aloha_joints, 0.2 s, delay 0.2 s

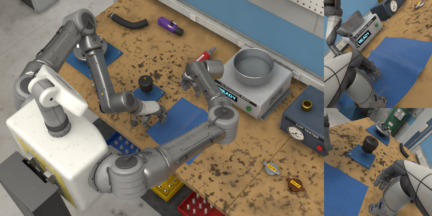R joints 73 25 -79 72 100 -46 -35, 690 49 993, 0 -3 -100, 6 100 -2, 43, tips 14 21 135, 25 80 136, 7 80 135, -11 81 131. L joints 80 42 -127 128 4 -64 121, 475 69 963, 0 0 -100, -93 36 0, 43, tips 14 -21 134, 25 -80 136, 7 -80 135, -11 -81 131. Torso joints 894. Camera -255 -811 2597, 40 45 -80, 68 -73 -7
[1.394, 0.741, -2.209, 2.238, 0.065, -1.109, 2.114, 0.41, 0.014, -0.021, 0.134, 0.025, -0.080, 0.136, 0.007, -0.080, 0.135, -0.011, -0.081, 0.131, 1.279, 0.441, -1.386, 1.255, 1.738, -0.799, -0.616, 0.42, 0.014, 0.021, 0.135, 0.025, 0.080, 0.136, 0.007, 0.080, 0.135, -0.011, 0.081, 0.131, 0.894]

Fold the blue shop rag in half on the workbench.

[1.453, 0.808, -2.231, 2.273, -0.012, -0.919, 1.945, 0.42, 0.014, -0.021, 0.134, 0.025, -0.080, 0.136, 0.007, -0.080, 0.136, -0.011, -0.081, 0.131, 1.249, 0.576, -1.330, 1.339, 1.813, -0.848, -0.727, 0.42, 0.014, 0.021, 0.135, 0.025, 0.081, 0.136, 0.007, 0.080, 0.136, -0.011, 0.080, 0.131, 0.894]
